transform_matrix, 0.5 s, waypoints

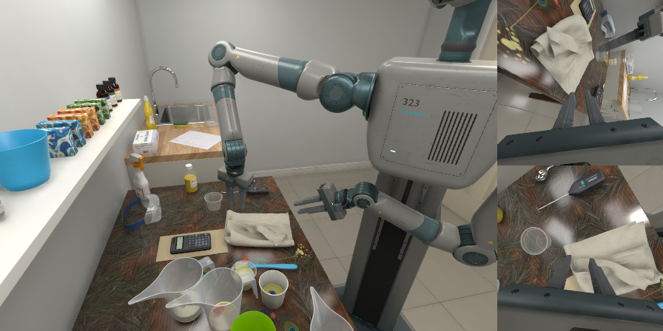R 189 -552 892, -14 -10 -98, -9 99 -9, 44. L 66 -333 888, 0 -84 -54, 0 -54 84, 24. Camera 862 -38 1508, -73 -50 -46, -56 83 0
right matrix: -0.985 -0.094 -0.143 0.189 -0.080 0.992 -0.099 -0.552 0.151 -0.086 -0.985 0.892; gripper: 0.044
left matrix: 1.000 -0.002 -0.001 0.066 -0.002 -0.539 -0.842 -0.333 0.001 0.842 -0.539 0.888; gripper: 0.024

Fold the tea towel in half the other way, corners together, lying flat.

right matrix: -0.985 -0.095 -0.144 0.189 -0.081 0.992 -0.098 -0.552 0.152 -0.085 -0.985 0.911
left matrix: 1.000 -0.001 -0.001 0.066 -0.002 -0.539 -0.842 -0.334 0.001 0.842 -0.539 0.907
